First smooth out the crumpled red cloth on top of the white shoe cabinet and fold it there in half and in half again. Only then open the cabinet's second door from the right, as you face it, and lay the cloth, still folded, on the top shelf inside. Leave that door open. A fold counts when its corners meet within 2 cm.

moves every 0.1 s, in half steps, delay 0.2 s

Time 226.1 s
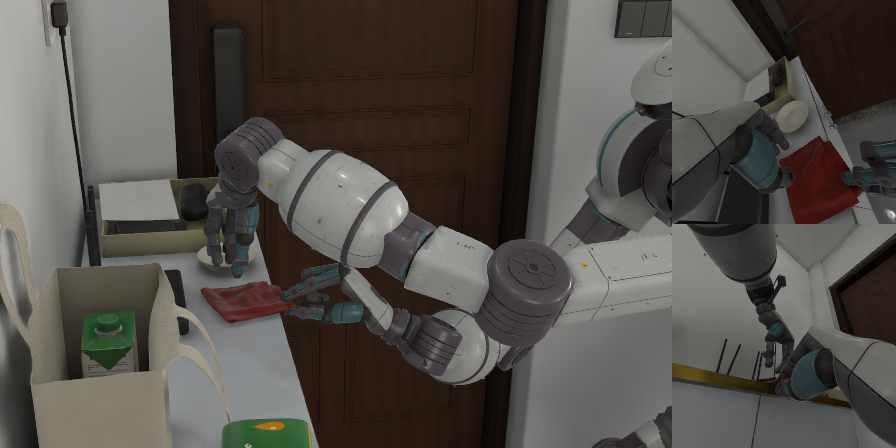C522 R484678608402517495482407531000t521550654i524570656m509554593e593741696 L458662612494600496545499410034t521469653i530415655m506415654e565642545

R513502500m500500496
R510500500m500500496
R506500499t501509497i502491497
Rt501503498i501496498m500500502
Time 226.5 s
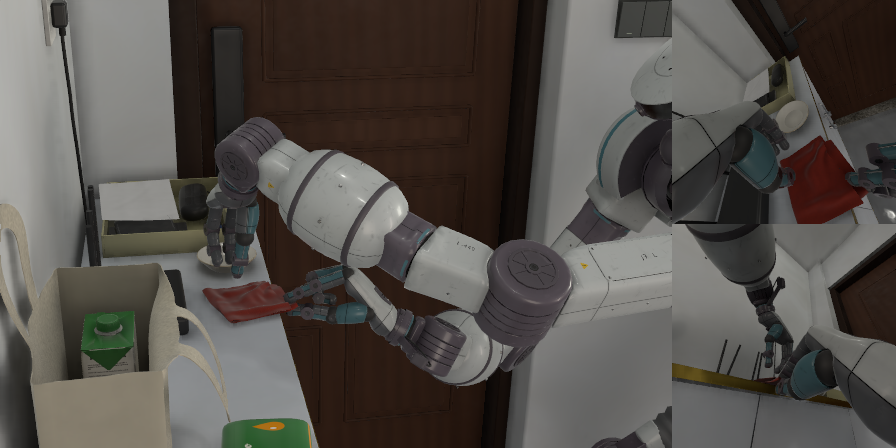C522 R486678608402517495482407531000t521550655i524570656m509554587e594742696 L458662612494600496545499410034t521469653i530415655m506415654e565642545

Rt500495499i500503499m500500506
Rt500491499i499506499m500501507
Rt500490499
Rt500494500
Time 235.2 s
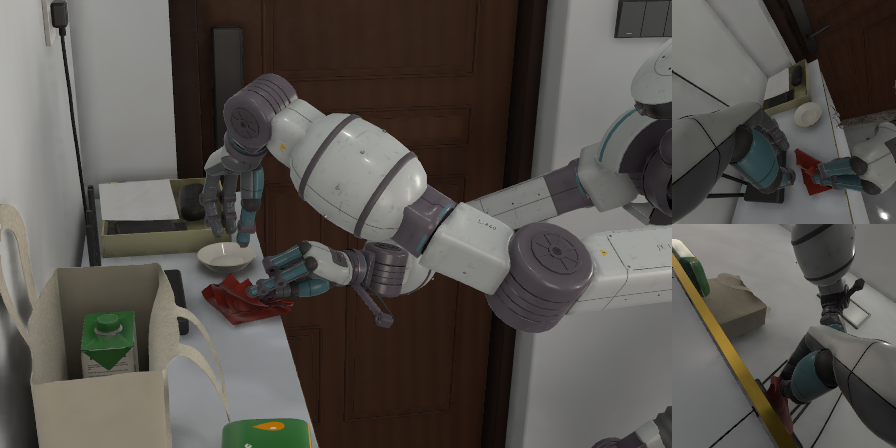C522 R470668598408529475487416447000t520548654i525563655m509556578e561698733 L461642594498600498559500420034t521469653i530415655m506415654e569633535

R501464508492494504500 L532492396501468498500e552504419
R500452510491492505500 L538492398500466500500e559502417
R501448511489492507500 L544490400500466500500e560504423
R501442516487492507500 L546492402501466498500e561504428
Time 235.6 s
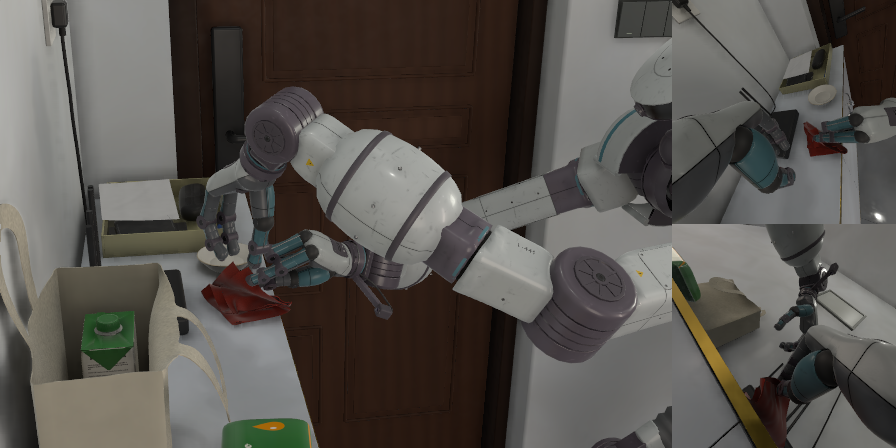C522 R470662599408526472491414450000t520548654i525563655m509556578e561697734 L467641571500600500576500435034t521469653i530415655m506415654e579634518

R498440519487490507500 L546490402500468500500e563498432
R494438524487490510500 L549494401498470499500
R493432525486490512500 L550492402498470499500
R493434525484490511500 L549494404501470498500
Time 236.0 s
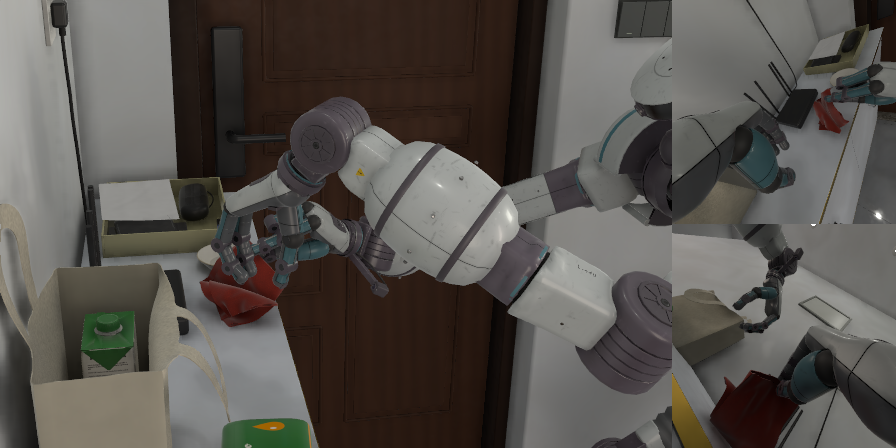C522 R470651601409520465497410456000t520548654i525563655m509556578e561697736 L476639552500600500589500454034t521469653i530415655m506415654e593635502

R492434527484490511500e511528483 L548494406501470498500e564496451
R493440522487490510500e511534476 L542494413498474499500
R494448521490492510500e508532473 L536494427498478499500
R495466516491496508500e506526476 L526496450500484500500
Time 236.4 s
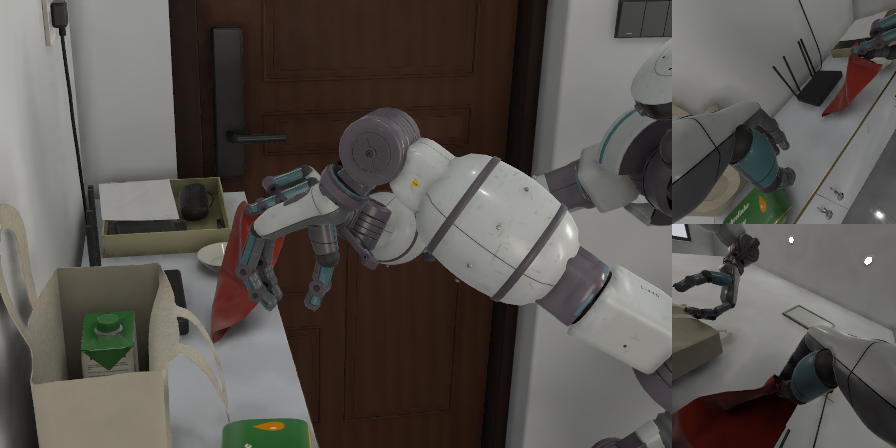C522 R469634607411508455508406467000t520548654i525563655m509556578e563699735 L488637529500600501598500479034t521469653i530415655m506415654e608636490

R497478510494498505500e505520481 L517498468500490500500
R498490506496498502500e503514487 L508500483
L501500496498498499500
R500500500
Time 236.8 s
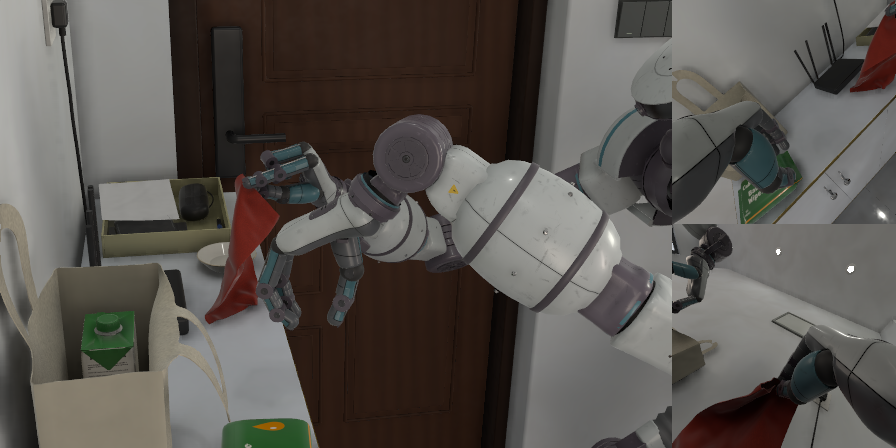C522 R468625610413501451514405473000t520548654i525563655m509556578e564703731 L495636517500600500600500492034t521469653i530415655m506415654e616635484

hold
hold
L500500500
L500500500
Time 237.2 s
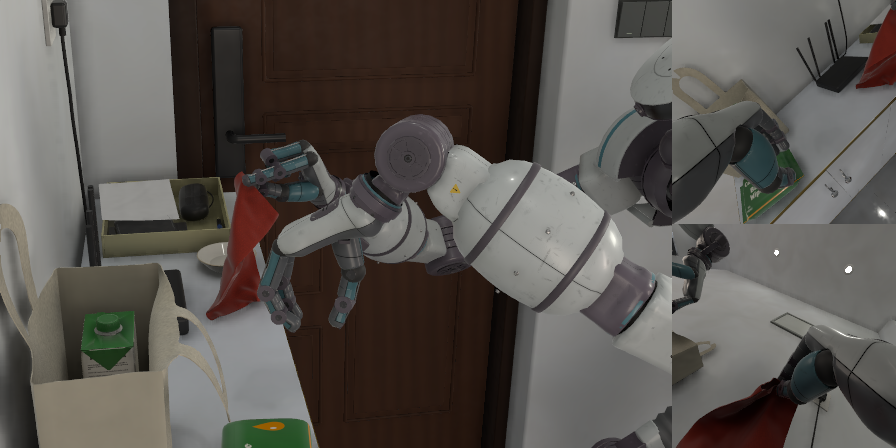C522 R468625610413500450515404474000t520548654i525563655m509556578e564704731 L495636516500600500600500493034t521469653i530415655m506415654e616635484

R500498500
R500498500
hold
hold
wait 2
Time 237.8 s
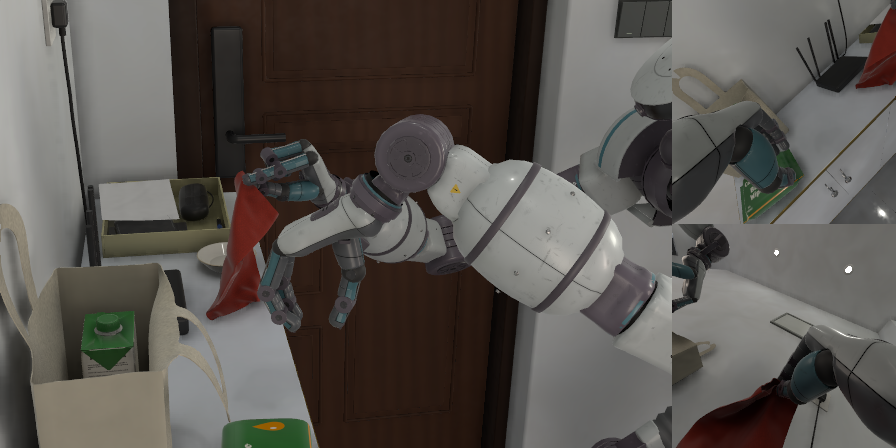C522 R468625610413500451515404474000t520547654i525563655m509556578e564704731 L495636516500600500600500492034t521469653i530415655m506415654e616635484

Rt505531487i506471486
Rt504524491i504478490
Rt503518494i503483494
Rt503515495i502486495
Rt502513496i501488496
Rt503512497i502490497
Rt503512497i502492497
Rt503511497i501493498m500499501
Rm500499502
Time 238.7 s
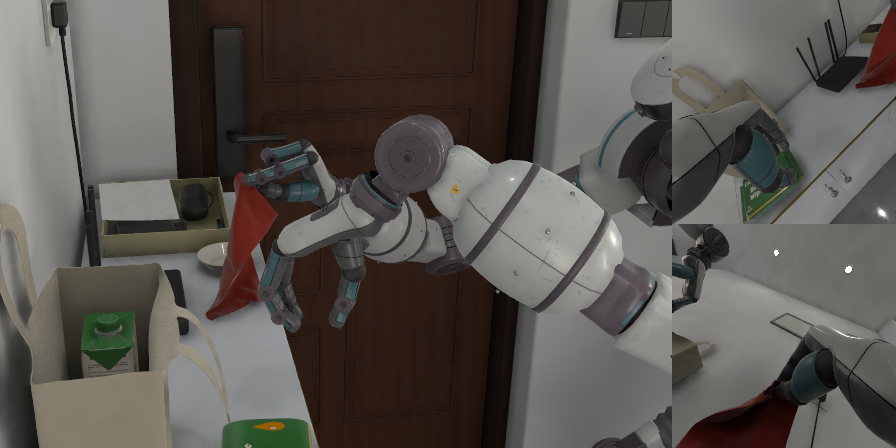C522 R468625610413500450515404474000t519546654i525562654m509556578e564704731 L495636516500600500600500492034t521469653i530415655m506415654e616635484

Rt502509497m500499503
Rt503509498i501493498m500500503
Rm500500503
hold
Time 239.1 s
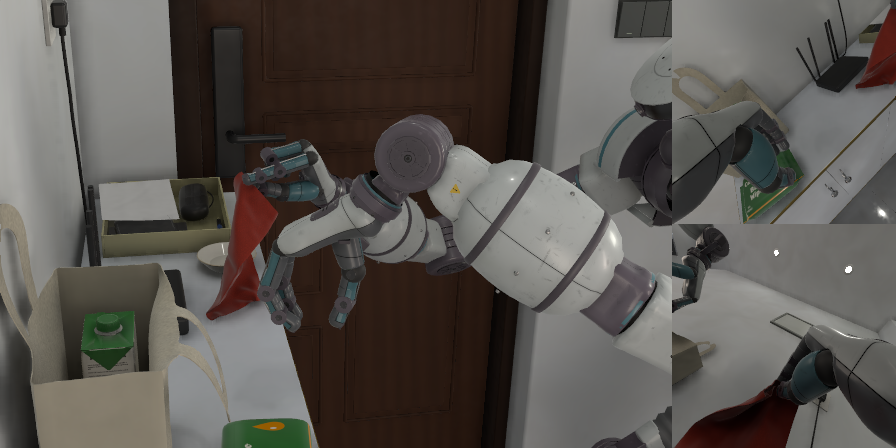C522 R468625610413500450515404474000t519546654i525564655m509555580e564704731 L495636516500600500600500492034t521469653i530415655m506415654e616635484

R494506498498502499500m500499502
R485516496495506496500
R473528492491510493500
R463538489489514489500m500500501
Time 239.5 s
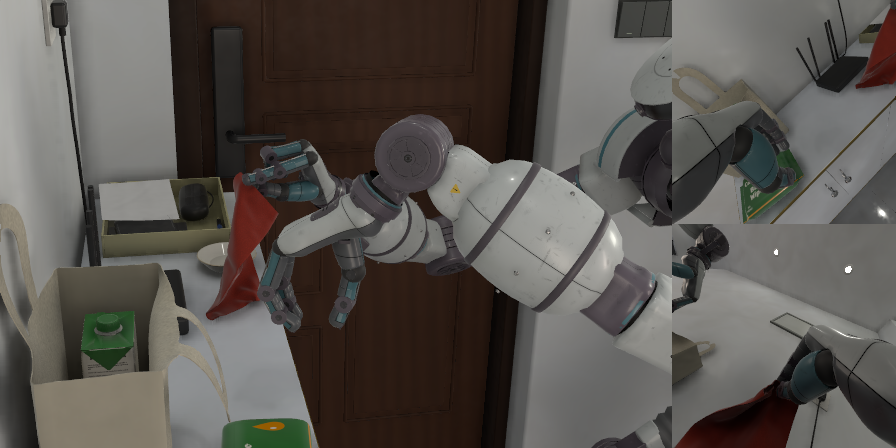C522 R468625610413500451514404475000t519546654i525563655m509555583e564705730 L495636516500600500600500492034t521469653i530415655m506415654e616635484

R455548486487518487500
R455550486487518487500
R463552486487518487500i501494498e514538433
R474552488487518487500t503509498e519540436
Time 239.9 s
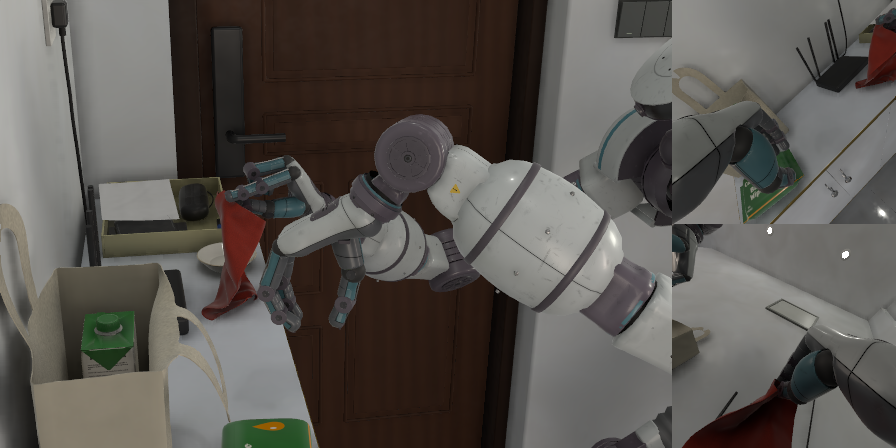C522 R460633608409503459505402482000t519546654i525563655m509554584e565711720 L495636516500600500600500492034t521469653i530415655m506415654e616635484

R499554489489516489500e526544450
R520558490489514491500m500500501
R533558490491512493500
R539558489492512494500
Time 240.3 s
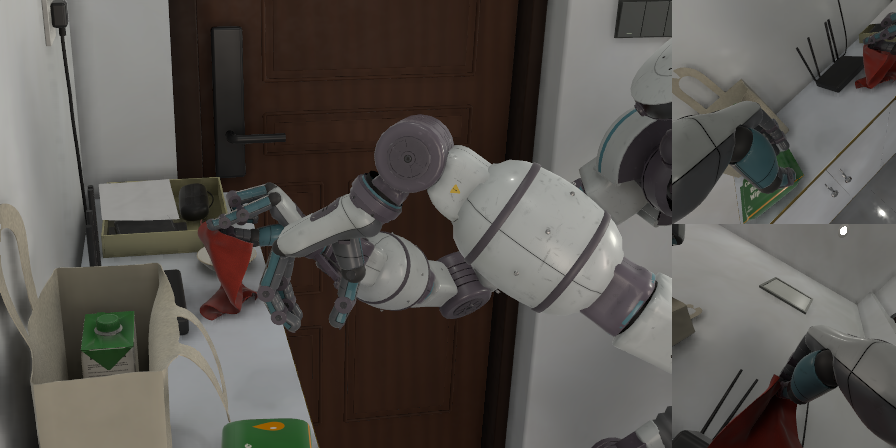C522 R454643606405508469495401490000t519545655i525563655m509554585e569719708 L495636516500600500600500492034t521469653i530415655m506415654e616635484

R540556491492512494500
R542556492492510494500
R543550493492508497500
R544542496494508498500
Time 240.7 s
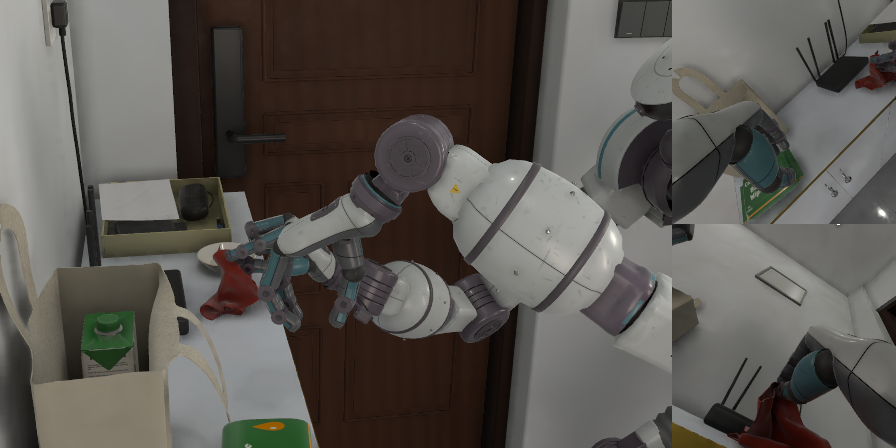C522 R461655605403511476489401497000t519545655i525563655m509554585e578730702 L495636516500600500600500492034t521469653i530415655m506415654e616635484

R542536497496508499500
R545530497497506500500
R547530498500504500500
R546528500499504502500e523514516
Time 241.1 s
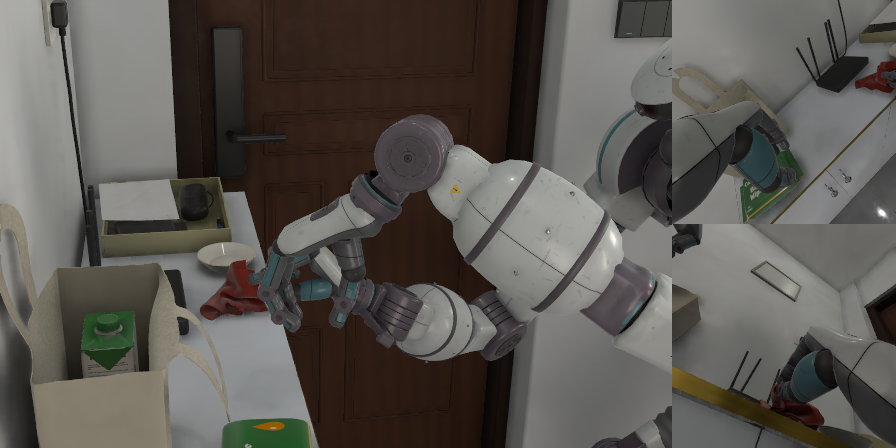C522 R472667604402513482486401504000t519545655i525563655m509554585e588738698 L495636516500600500600500492034t521469653i530415655m506415654e616635484

R540526501499504502500e517510518
R533524500499504502500e520512510
R527524498
R520526498
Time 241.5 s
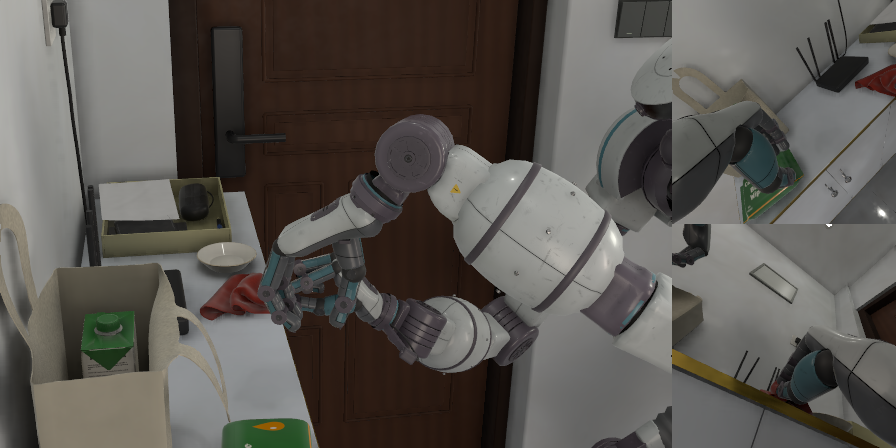C522 R481673604402512485487401505000t519546655i525563655m509554585e594742701 L495636516500600500600500492034t521469653i530415655m506415654e616635484

R513518500500500503500
R507510501
hold
hold
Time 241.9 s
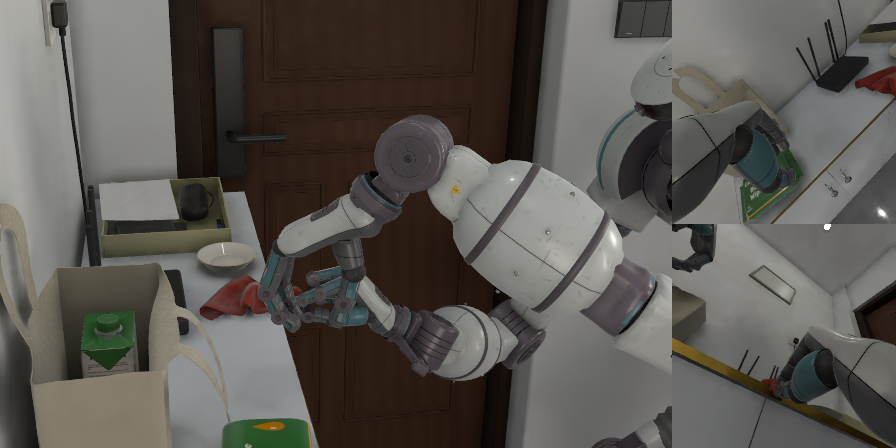C522 R486677604402511486488401506000t519546655i525563655m509554585e598744702 L495636516500600500600500492034t521469653i530415655m506415654e616635484

R500500500
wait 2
Rt502505498i500499499m500500501
R500498500t502497499i498511502m500500505
R500496500t502491499i498514500m500500507
Rt502491499i498516500m500500506
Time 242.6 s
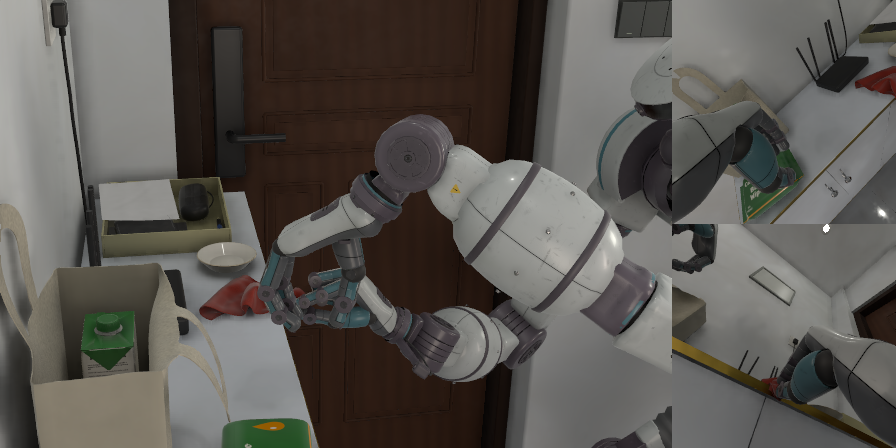C522 R487678604402511486489401506000t519545655i525563654m509554586e598744702 L495636516500600500600500492034t521469653i530415655m506415654e616635484

R500496500i498514499
R500496500i499507500
R500496500
R500496500
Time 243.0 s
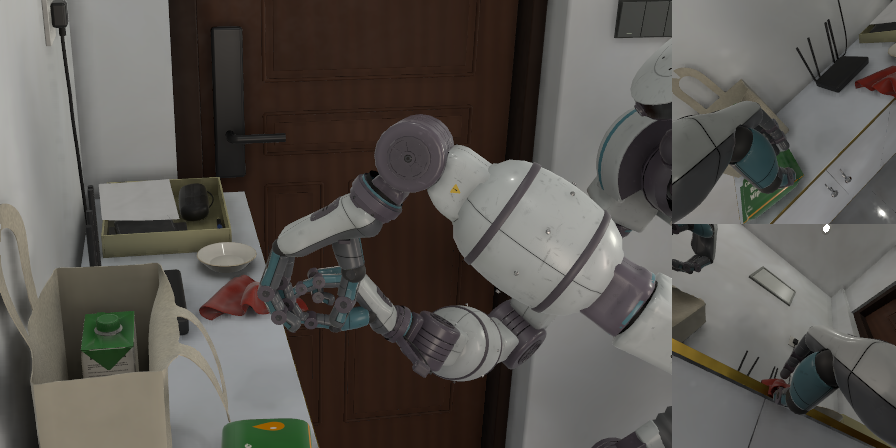C522 R487677604402511486489401506011t521536653i523580655m509554593e598744702 L495636516500600500600500492034t521469653i530415655m506415654e616635484

R500496500
hold
R500498500
Rt500501500
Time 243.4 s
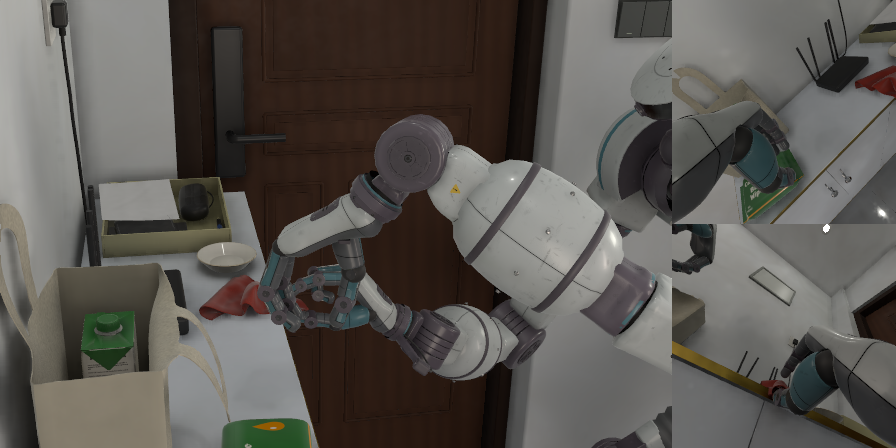C522 R487676604402511486489401506012t521535653i523581655m509554593e598744702 L495636516500600500600500492034t521469653i530415655m506415654e616635484

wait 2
R503506500
R504510501
R508510506
R511508509
R510506510
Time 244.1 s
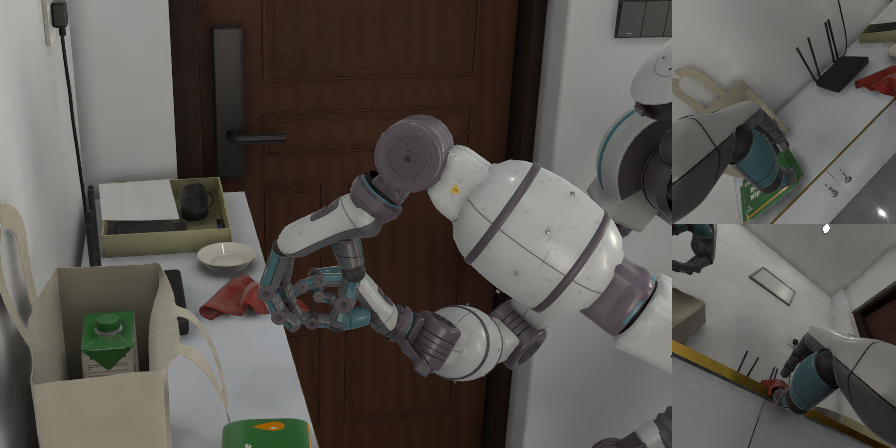C522 R487677604402511486489401506011t521536653i523581655m509554593e598744702 L495636516500600500600500492034t521469653i530415655m506415654e616635484

R508504509
hold
R502500501
hold
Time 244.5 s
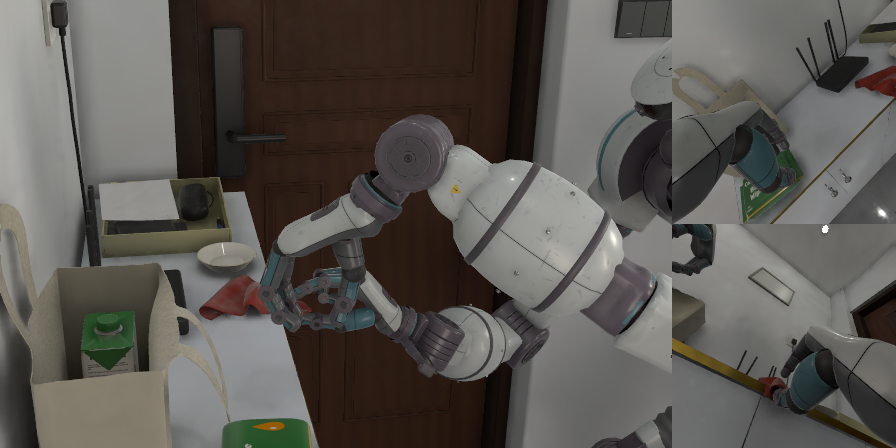C522 R489678606402511486489401506011t521536653i523581655m509554593e600745705 L495636516500600500600500492034t521469653i530415655m506415654e616635484

hold
R508500506
R516500512
R519500515
R516502515
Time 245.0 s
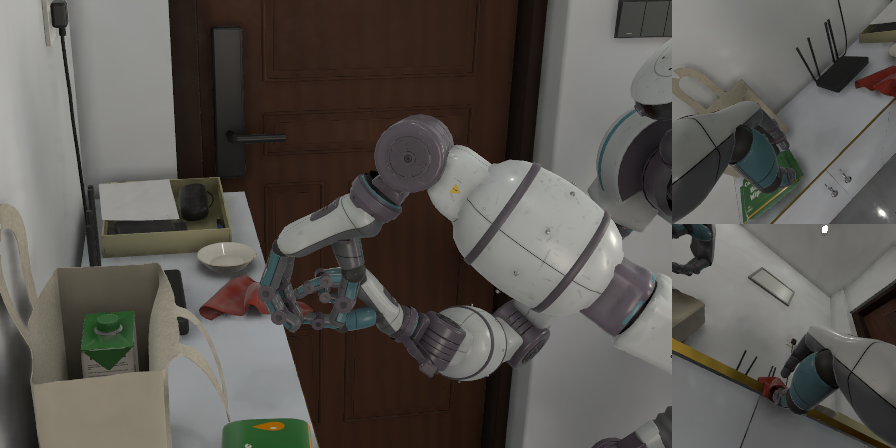C522 R490678607402511486489401506011t521536653i523581655m509554593e601745705 L495636516500600500600500492034t521469653i530415655m506415654e616635484

hold
hold
R500500500
hold
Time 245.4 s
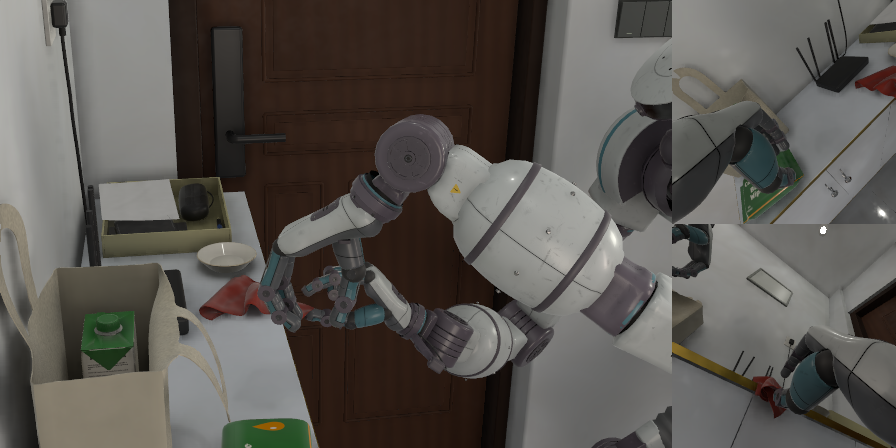C522 R493678610402511486488401506011t521536653i523581655m509554593e604746708 L495636516500600500600500492034t521469653i530415655m506415654e616635484

hold
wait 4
R496502499t500503500i500496500
R491504498t501504499i501495499
R490504497t501511497i502488497m500500497
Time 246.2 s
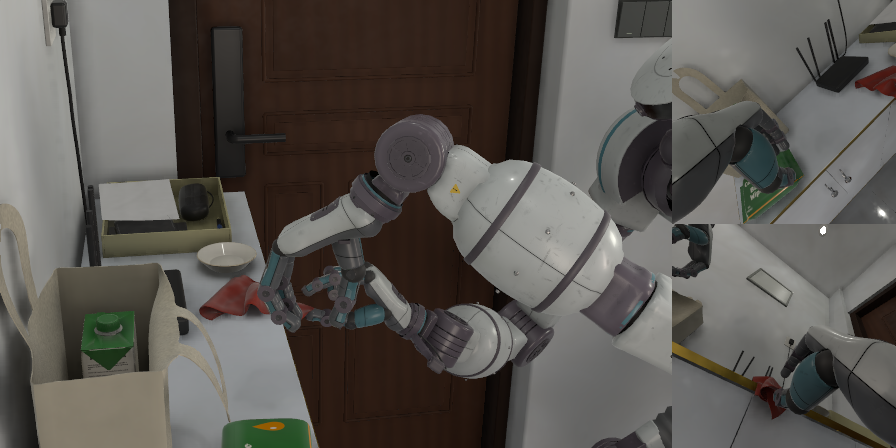C522 R493678610402511486489401506011t521536653i523581655m509554593e604746708 L495636516500600500600500492034t521469653i530415655m506415654e616635484

R488502499t500502500i500497500m499500500
R490500500t500501500i500499500m500500501
R491500498t500507498i501493498m500500498
Rt500499501i500501501m500500501
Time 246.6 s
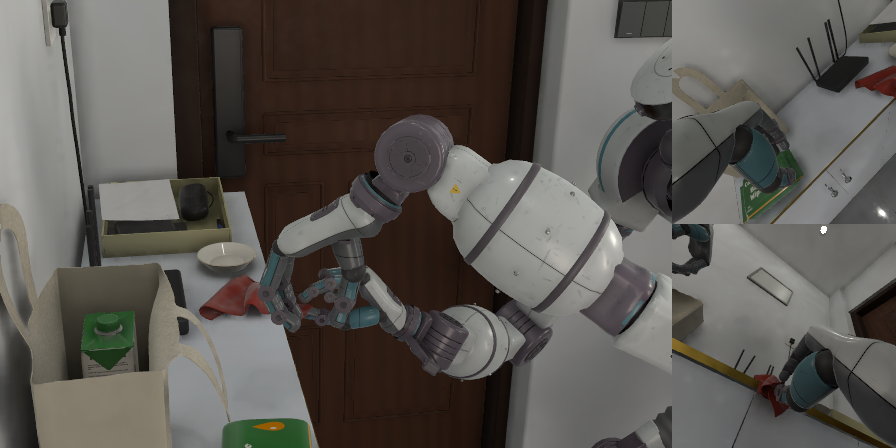C522 R491679609402511486489401506000t522544652i524572654m508554591e603746707 L495636516500600500600500492034t521469653i530415655m506415654e616635484

Rt500501500i500498500m501500500
Rt500507498i501492497m500500498
Rt502519493i503480492m500500496
R499500502t502519493i503482493m500500496
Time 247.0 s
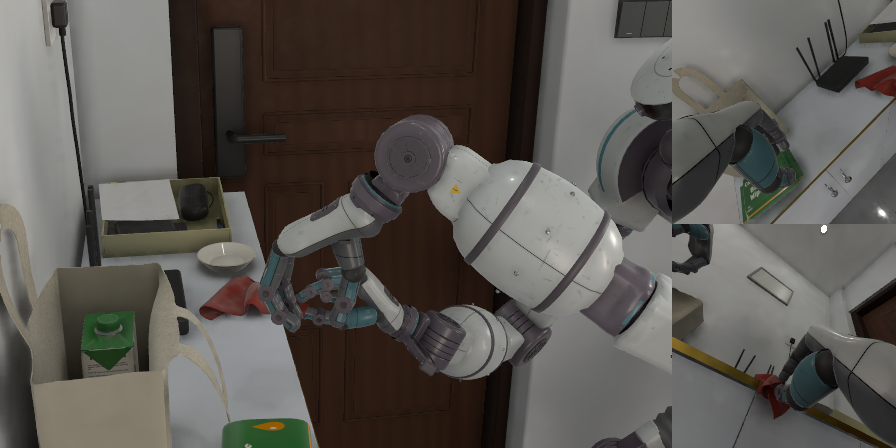C522 R490679609402511486489401506000t522544652i524571654m509554592e602746707 L495636516500600500600500492034t521469653i530415655m506415654e616635484

Rt500499501i500503501m500500503
Rt501507498i501495498m500500501
Rt502516494i503486494m500500497
Rt502518493i503483493m500500496
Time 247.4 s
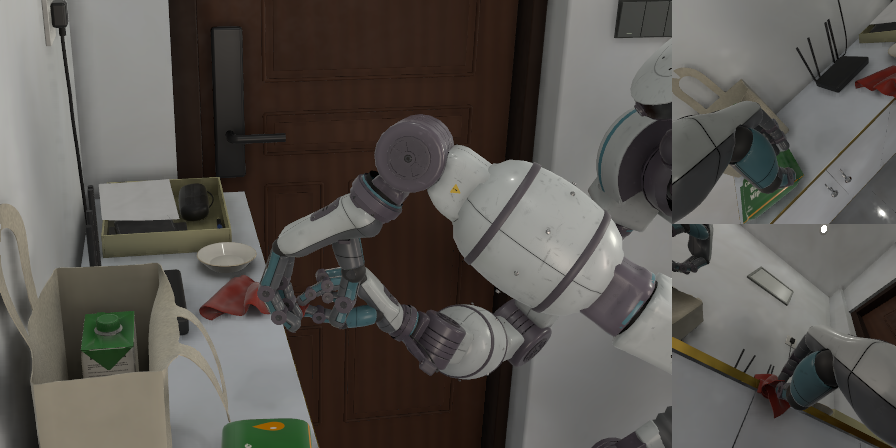C522 R490679609402511486489401506000t522547652i525567653m509554590e602746707 L495636516500600500600500492034t521469653i530415655m506415654e616635484

Rt502517494m500500496
Rm500500496
hold
Rt502517493m500500496
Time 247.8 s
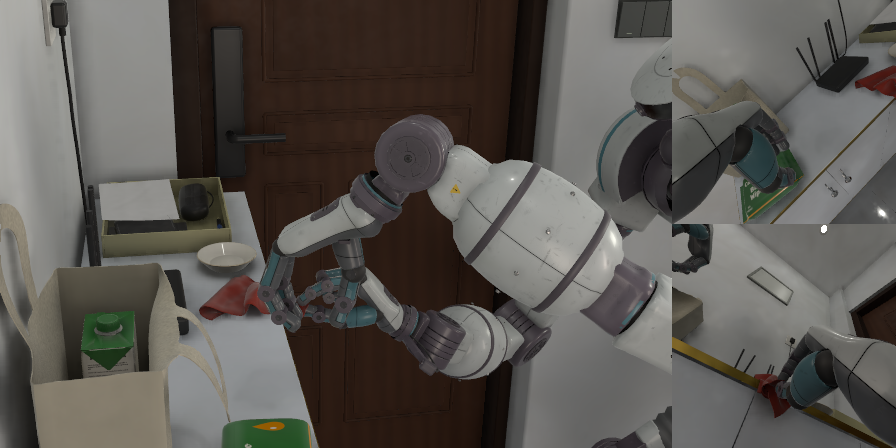C522 R490679609402511486489401506000t522549651i526567653m509554586e602746707 L495636516500600500600500492034t521469653i530415655m506415654e616635484

Rm500500496
R498494499
R496484499502498501500m500501497
R490472500503494502500e476484514
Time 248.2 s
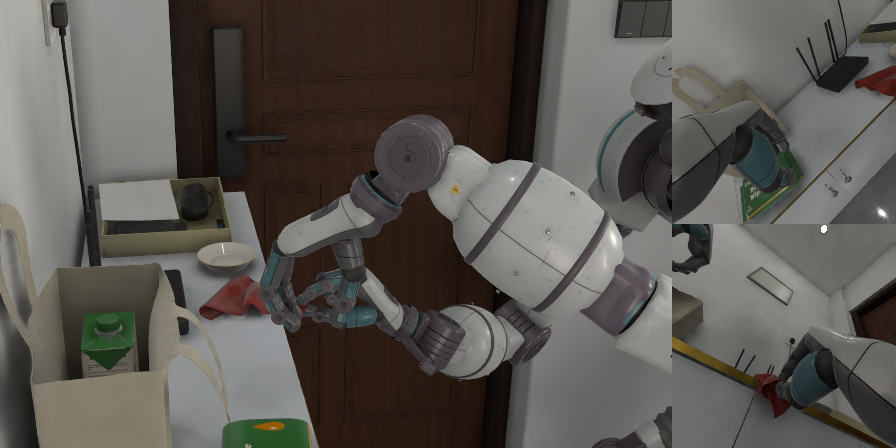C522 R490679609402511486489401506000t522549651i525567653m509554581e602746707 L495636516500600500600500492034t521469653i530415655m506415654e616635484

R486460502505492504500m500501499
R480448502506492505500
R479440501509490507500
R475434503511486509500
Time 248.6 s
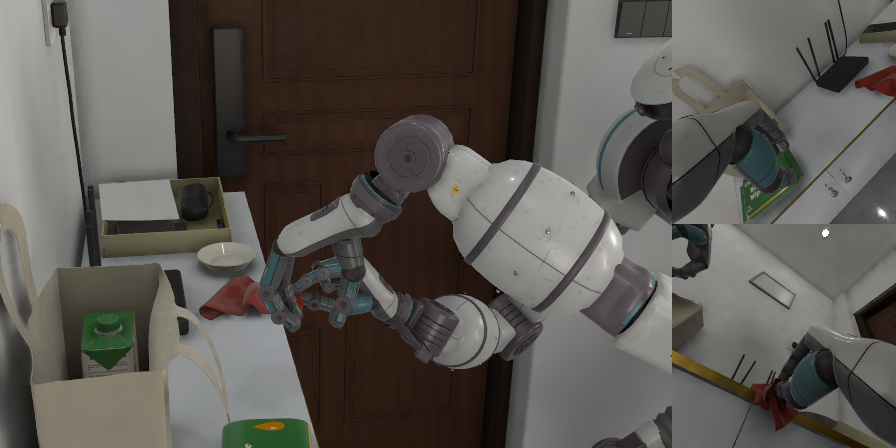C522 R487672609402509482491400502000t522549651i525567653m509556579e598743709 L495636516500600500600500492034t521469653i530415655m506415654e616635484

R472430506512484507500
R469426507512484507500
R468422505513484510500
R468422505513482510500
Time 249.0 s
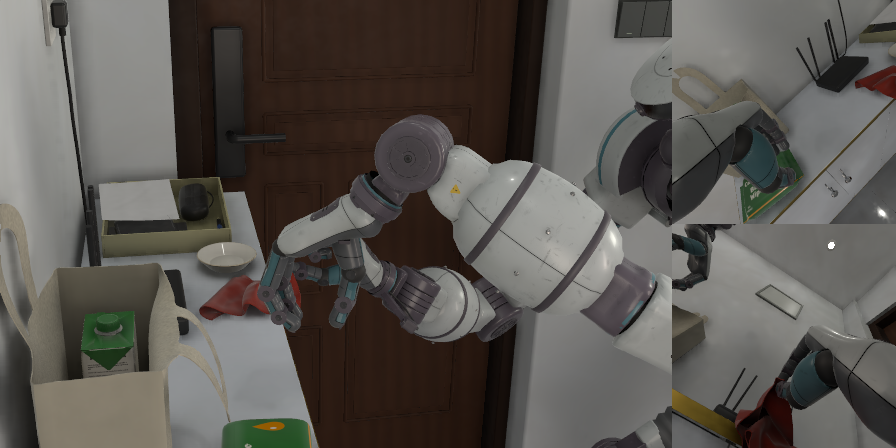C522 R483659609403506475496400494000t522549651i525567653m509556579e587735715 L495636516500600500600500492034t521469653i530415655m506415654e616635484

R468422505514482508500
R467422507514482508500
R467422507513482510500
R471430505513484510500
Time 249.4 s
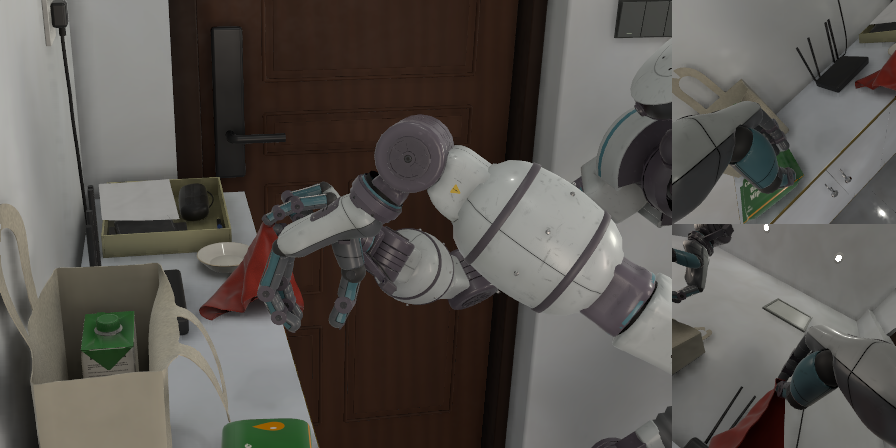C522 R475640610407502462505402483000t522549651i525567653m509556579e575721724 L495636516500600500600500492034t521469653i530415655m506415654e616635484

R475442503511488506500
R482460504508490503500
R489474504505492504500
R494486501
